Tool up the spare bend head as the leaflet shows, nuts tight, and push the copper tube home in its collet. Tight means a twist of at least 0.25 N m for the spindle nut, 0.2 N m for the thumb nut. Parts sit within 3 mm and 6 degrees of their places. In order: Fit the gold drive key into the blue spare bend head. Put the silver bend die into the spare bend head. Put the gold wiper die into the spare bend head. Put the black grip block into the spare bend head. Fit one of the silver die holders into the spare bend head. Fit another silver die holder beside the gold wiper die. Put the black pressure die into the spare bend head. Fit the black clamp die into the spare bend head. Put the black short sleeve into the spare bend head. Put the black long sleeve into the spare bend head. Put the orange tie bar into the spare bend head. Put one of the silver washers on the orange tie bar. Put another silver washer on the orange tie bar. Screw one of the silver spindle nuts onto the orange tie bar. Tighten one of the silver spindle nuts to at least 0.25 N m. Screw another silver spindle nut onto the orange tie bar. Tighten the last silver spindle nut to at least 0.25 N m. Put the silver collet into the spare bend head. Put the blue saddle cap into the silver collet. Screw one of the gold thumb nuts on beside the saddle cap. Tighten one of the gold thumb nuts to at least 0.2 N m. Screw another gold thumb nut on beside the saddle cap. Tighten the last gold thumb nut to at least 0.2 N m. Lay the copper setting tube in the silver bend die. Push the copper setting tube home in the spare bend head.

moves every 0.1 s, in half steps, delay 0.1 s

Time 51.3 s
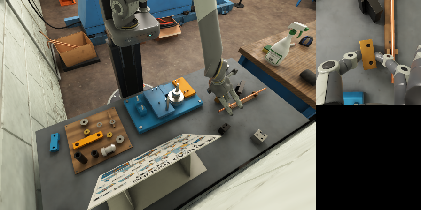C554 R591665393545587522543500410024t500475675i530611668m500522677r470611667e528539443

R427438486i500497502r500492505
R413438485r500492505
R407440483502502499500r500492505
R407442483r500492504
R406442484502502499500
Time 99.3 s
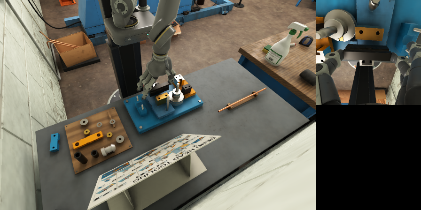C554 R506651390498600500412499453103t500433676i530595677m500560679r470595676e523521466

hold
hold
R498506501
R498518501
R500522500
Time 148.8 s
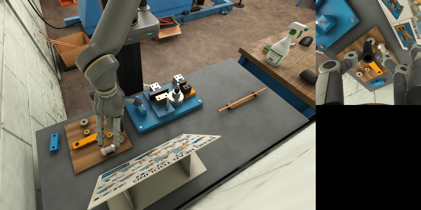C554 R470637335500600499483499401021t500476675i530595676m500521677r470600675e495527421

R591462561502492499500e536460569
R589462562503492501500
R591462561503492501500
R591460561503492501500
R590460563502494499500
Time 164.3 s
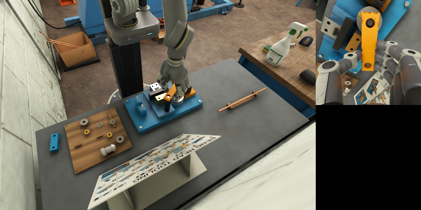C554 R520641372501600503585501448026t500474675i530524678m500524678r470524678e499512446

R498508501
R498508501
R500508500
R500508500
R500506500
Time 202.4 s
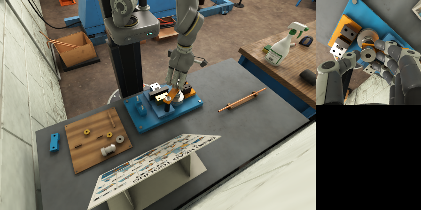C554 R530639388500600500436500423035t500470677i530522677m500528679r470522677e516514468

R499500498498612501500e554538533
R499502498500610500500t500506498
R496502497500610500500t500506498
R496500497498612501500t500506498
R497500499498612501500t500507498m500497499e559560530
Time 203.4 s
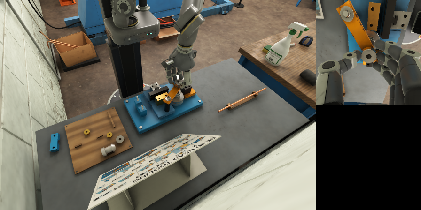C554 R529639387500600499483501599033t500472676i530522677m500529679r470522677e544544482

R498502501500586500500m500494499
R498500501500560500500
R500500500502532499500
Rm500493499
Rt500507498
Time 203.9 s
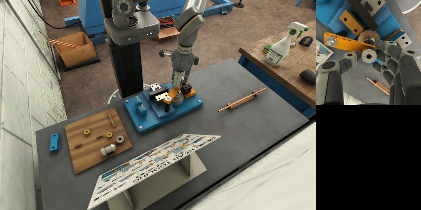C554 R529639387500600500532501595033t500473676i530522677m500529680r470522677e549554483

R501500502m500492498
hold
Rm500491498
R501500502500492500500t500498499i500509500m500500498r500509500
R501500502500478500500t500497499
R499500503499450498500t500497499i500508501m500500498r500508501
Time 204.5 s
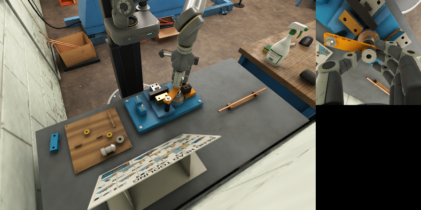C554 R529640387500600500527500596034t500471676i530526677m500528679r470526677e548552483

R498500501498418501500t500498499i500504501m500501498
R498498501498398501500t500498499m500503500
R498498501500392500500t500498499r500501500
R498498501500392500500t500498500i500501500m500503501
R497500499500394500500t500498501
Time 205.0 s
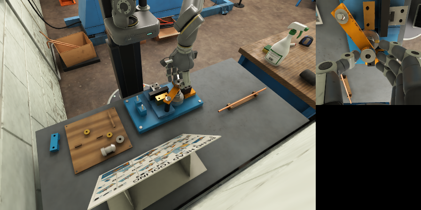C554 R529640387501600500435501576041t500467675i530531678m500531678r470532678e538535480

R500500500500394500500
R500498500498394501500
R499498498498394501500
R500498500501394502500
R499498498501392502500
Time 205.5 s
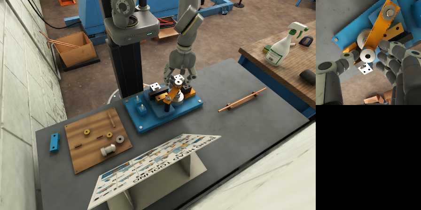C554 R530640387500600500400500493043t500466676i530532678m500532678r470532678e524520473

R500500500500392500500e453466475
R500500500500394500500
R500500500500394500500
R502498499500394500500
R500498500500394500500
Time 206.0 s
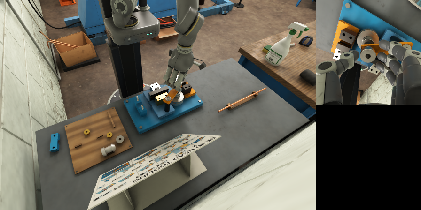C554 R530640388500600500457500410043t500466676i530532678m500532678r470532678e510511465

R500498500500394500500
R500500500501394502500e471490479
R500500500501394502500
R501500502500392500500
R500500500500394500500
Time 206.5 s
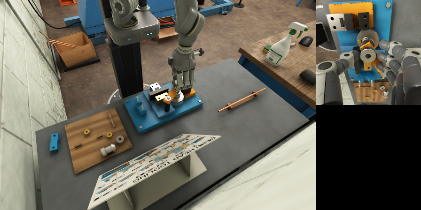C554 R529640388499600499565500424043t500466676i530532678m500532678r470532678e501508459

R500500500501394502500
R500500500501392502500e481496485
R500500500500394500500
R501500502500394500500
R498498501501392502500
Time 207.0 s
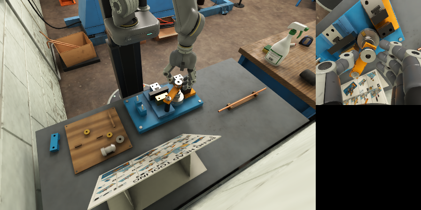C554 R529640388500600499600500507043t500466676i530532678m500532678r470532678e494506455

R498500501501392502500
R500500500500394500500
R500500500500406500500e486498491
R498500501500428500500
R501500502500454500500
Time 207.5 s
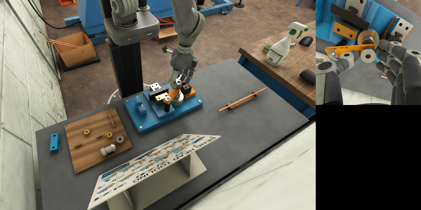C554 R529639387500600499551501586043t500466676i530532678m500532678r470532678e489505451

hold
hold
hold
hold
hold
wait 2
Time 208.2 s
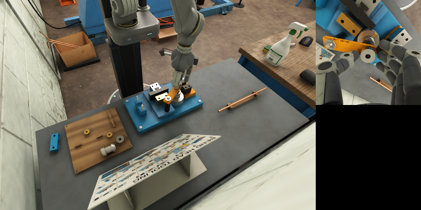C554 R529639388500600499539501592043t500466676i530532678m500532678r470532678e489505451

R499500503t500505500i500495500m500496500r500495500
R499500503501502502500
R500500500501504502500t500505500i500495500m500496500r500495500
R500500500500506500500t500499500i500495500m500496500r500496500
R500500500500510500500m500496500r500497500
R501500502500520500500t500509497i500496499m500497499r500497499
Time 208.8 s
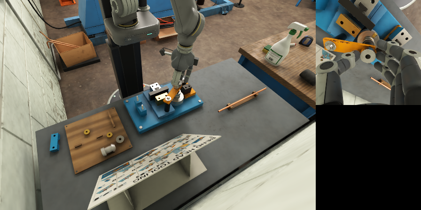C554 R529639388499600499545501589036t500467676i530524678m500527678r470525678e489505451

R500500500500538500500t500520494i500493498m500493498r500493498
R499500498500558500500t500526491i500490497m500490497r500490497
R501500502500580500500t500521492i500493497
R504500503500598500500t500518495i500496499m500486497
R504500503500606500500t500513496i500500501m500488497r500500501e525504516
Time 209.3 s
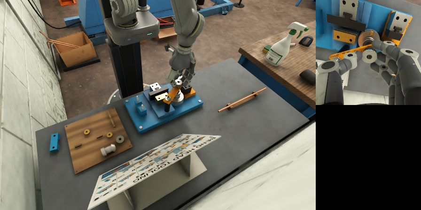C554 R528640387499600500589501546031t500474675i530515675m500529678r470515675e492506453

R505500502500606500500t500510497i500502501m500490498r500502501
R504500500500606500500t500507498i500503501m500491498r500504501
R504500500498608501500t500505499i500504501m500492499r500504501
R504500498498608501500t500504499i500504501m500493499r500504501e531508520
R504500498500610500500t500504499m500492498
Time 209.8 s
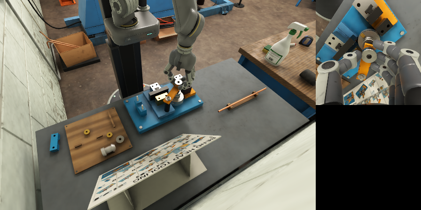C554 R529640388499600500585501447033t500473676i530519677m500529679r470520677e499507457

R501500497500612500500t500504499m500493498
R499500498498612501500
R499502498498612501500t500506498e536512522
R502502499500610500500
R501502497500610500500t500507498m500493498r500499500
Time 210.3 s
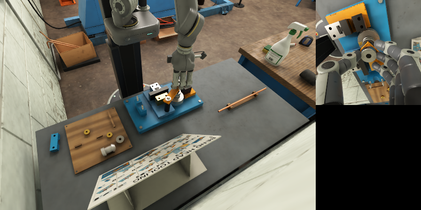C554 R530640388500600501482501402032t500472676i530521677m500528678r470521677e508510463

R499502498498612501500i500499500e542522528
R499502498498612501500t500508498m500493498
R497502499500612500500
R497502499500612500500e553534531
R497502499498610501500
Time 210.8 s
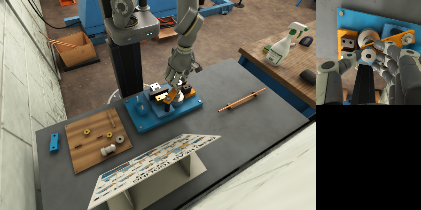C554 R530640388501600501405501470032t500472676i530520677m500527678r470520677e520517470

R497502499499610503500
R496502500501612502500t500507498
R496502500500612500500i500501500
R496502500500612500500r500501500
R496502502501612502500
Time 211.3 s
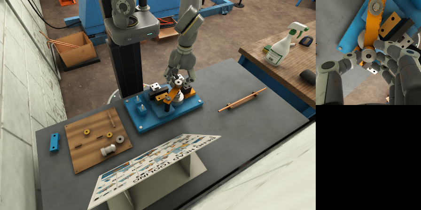C554 R530640387501600500422501562032t500472676i530520677m500527678r470520677e535531478

R496502502501612502500
R495502503500610500500i500499500
R496502502500610500500t500508498r500499500
R496502502503594501500
R497502504503570501500
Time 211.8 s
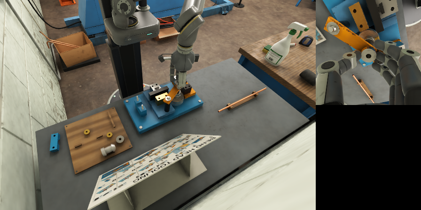C554 R529640387500600499519501598032t500472676i530520677m500527678r470520677e547550483

R497502504500540500500
R497502504500514500500t500507498
Ri500501500r500501500
hold
Rt500506498m500494499
R497502504502488499500t500503499m500497499
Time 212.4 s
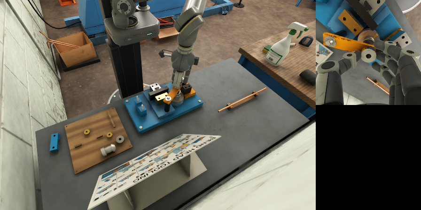C554 R529640387500600499531501595032t500472676i530520677m500527678r470521677e549554484

R497502504502472499500t500499500m500501500
R497502504501442502500t500498500i500501500m500502500r500501500
R497502504501412502500t500497500i500503500m500503500r500503500
R497500504502396499500t500497500i500504500m500504500r500504500
R495500503502392499500t500496500i500509501m500504500r500509501
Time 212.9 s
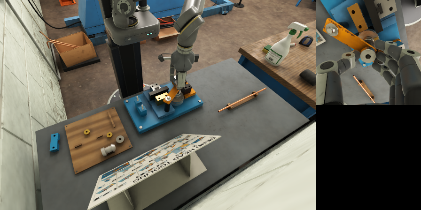C554 R529640388500600500479500598038t500468676i530522677m500530678r470522677e542541481

R496500502500392500500t500496500i500508501m500501500r500508501
R500500500500392500500i500506501r500506501
R500500500500394500500t500500499i500503500r500503500
R499498498499394498500t500501500i500502500r500502500
R497498499499394498500e451454476
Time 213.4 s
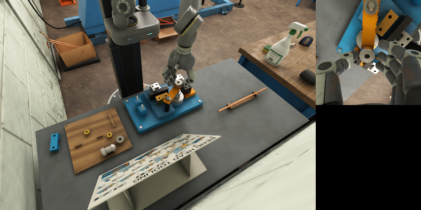C554 R529640388500600501405500530044t500465676i530531678m500532678r470531678e528524475

R500498500500394500500t500501500
R500500500500394500500
R499500498500396500500
R500500500500396500500
R503498501500394500500
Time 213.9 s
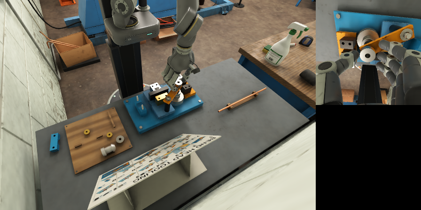C554 R529640388500600501425501433043t500465676i530532678m500532678r470532678e515514467

R502498499502394499500
R499498498502396499500e465482476
R500500500499394498500
R501500502499394498500
R500498500500394500500
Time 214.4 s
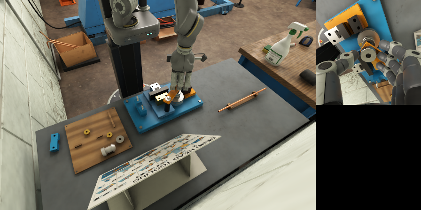C554 R529640388500600501520501402043t500465676i530532678m500532678r470532678e504509460

R500500500500394500500
R501500502502396499500e478494484
R501500502502394499500
R500500500500394500500
R497500499500394500500
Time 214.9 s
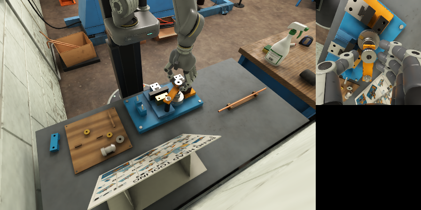C554 R529640388499600501594501467043t500465676i530532678m500532678r470532678e497507456

R498500501500394500500
R501500502500394500500
R501500502502394499500
R500500500502396499500e485498490
R499500498499412498500
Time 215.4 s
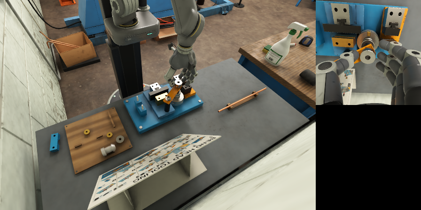C554 R529640388500600500570500572043t500465676i530532678m500532678r470532678e491506451

R500500500499432498500
R498500501500460500500
hold
hold
Rt500502500i500499500m500498500r500499500
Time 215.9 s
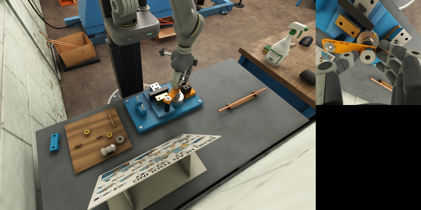C554 R529640388500600500542500591043t500465676i530532678m500532678r470532678e489506450

R500500500500504500500t500505500i500495500m500495500r500495500
R500500500500506500500t500505500
R500500500500506500500t500505500i500495500m500495500r500495500
R500500500500510500500t500501500i500499500m500499500r500499500
R501500502500518500500t500507498i500498499m500497499r500498499
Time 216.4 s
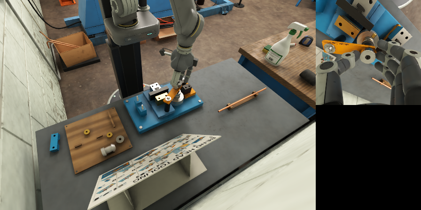C554 R529640388500600500547500588035t500469676i530527678m500527678r470527678e489506451

R501500502500538500500t500516495i500494498m500493498r500494498
R500500500500558500500t500524491i500490497m500489496r500490497
R503500501500580500500t500522492
R504498503500598500500t500519493i500494499m500486496r500494499
R505498502500606500500t500516495i500498500r500498500e525504518
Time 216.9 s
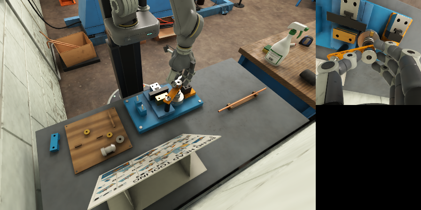C554 R528640388500600500585500552032t500474675i530518675m500529678r470518675e492506452

R507498501500606500500t500513496i500501501m500486497r500501501
R506498499500606500500t500511497i500503501m500489498r500503501
R504498498498606501500t500510497i500503501m500491498r500503501
R504498498498608501500t500508497i500503501r500503501
R504500498500610500500t500507498i500503501m500490498r500503501e533508519
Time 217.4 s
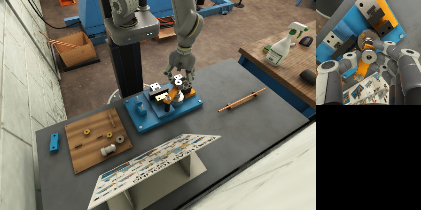C554 R529640389500600500589500454032t500473676i530519676m500528678r470519676e499507457

R501500497500612500500
R501498497500612500500
R498500496501610502500
R496500497501612502500e540518524
R497500499500612500500
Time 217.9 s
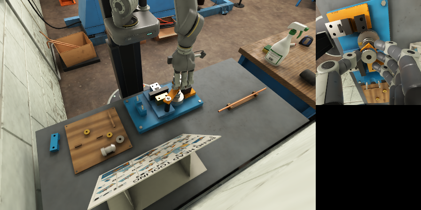C554 R530640388500600501501501400033t500472676i530521677m500528678r470521677e508511463

R496500500500610500500
R496500500501610502500
R496500500501610502500e550530530
R495500503500610500500
R495500503500612500500
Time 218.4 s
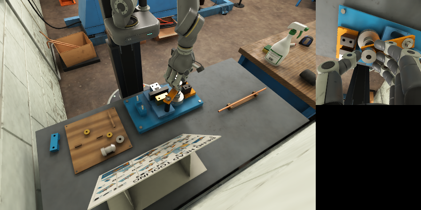C554 R530640387501600500408501461033t500472676i530521677m500528679r470521677e521518470

R495500503501612502500
R496500505501610502500
R497500504500610500500t500509498i500499500r500499500
R496500500500610500500e557562526
R496500500501612502500
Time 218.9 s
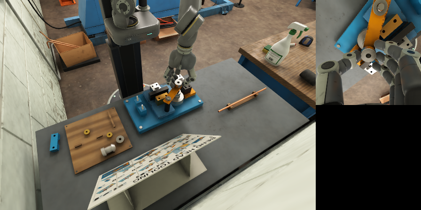C554 R530640388501600500416501555032t500471676i530521677m500527678r470521677e535532479

R496502502501612502500i500501500m500493498
R495502503500610500500t500508497r500501500
R495500503500610500500t500507498
R496500502502594499500m500494498
R497502504502568499500t500508497
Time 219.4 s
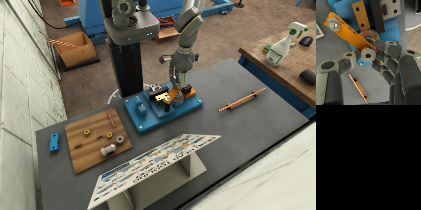C554 R529640387500600499507501600032t500471676i530521677m500526678r470521677e547551483

R497502504503540501500t500509497m500493498
Ri500499500
R497500504500502500500t500511497m500492498r500499500
hold
Rt500510497i500499500m500493498
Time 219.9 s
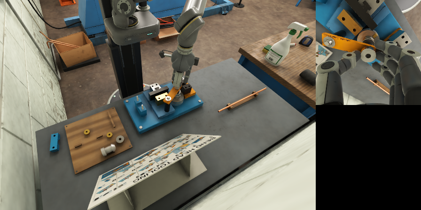C554 R529640387500600499532501595032t500471676i530521677m500526678r470521677e549554484

R497502504503488501500t500504499m500497499
R497500504503472501500t500499500i500501500m500501500r500501500
R497500504500442500500t500498500i500503500m500502500r500503500
R497502504500406500500t500497500i500504500m500503500r500504500
R497502504500388500500t500496500i500505500m500504500r500505500
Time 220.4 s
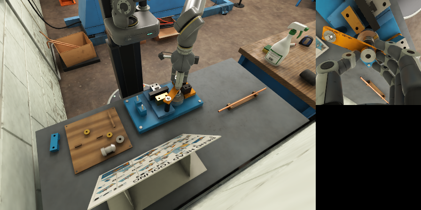C554 R529640388500600500488500599037t500468676i530523677m500529678r470523677e545546482

R496500500500386500500t500496500i500507501m500504500r500507501
R497500499500386500500i500507501r500507501
R500500500500386500500t500499500
R500498500500388500500t500501500i500503501
R500498500500388500500r500502500
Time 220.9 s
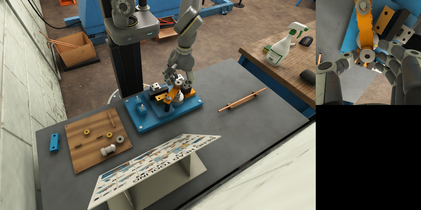C554 R529641388500600500410500543044t500465676i530530678m500532678r470530678e531527476

R499498498500388500500i500501500
R499500498500388500500i500501500
R500500500499388498500
R500498500499388498500
R500498500500388500500e455474474
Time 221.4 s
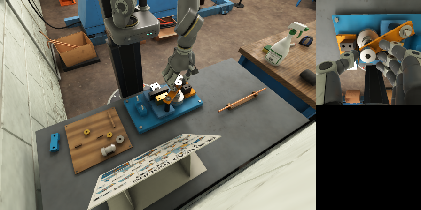C554 R530641388500600500428500431043t500466676i530532678m500532678r470532678e516514467

R502500499500388500500
R502500499500388500500
R500498500500388500500
R500498500500388500500
R500500500500388500500e472490481
